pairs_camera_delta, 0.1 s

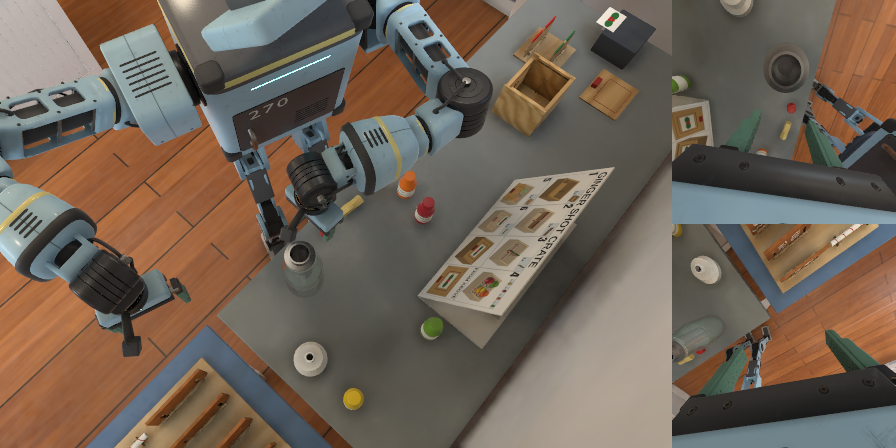R -329 158 916, 0 37 93, -88 44 -17, 110. L -41 0 1046, 0 36 93, -71 -66 26, 62. Base. Camera 1219, 0 -37 -93

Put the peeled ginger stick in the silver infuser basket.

R: position x=+0 y=+0 z=+0 | L: position x=+19 y=-26 z=+11 rotation rx=+0.0 ry=+0.5 rz=+1.4 | base forward=+0 left=+0 turn_left=+0.0
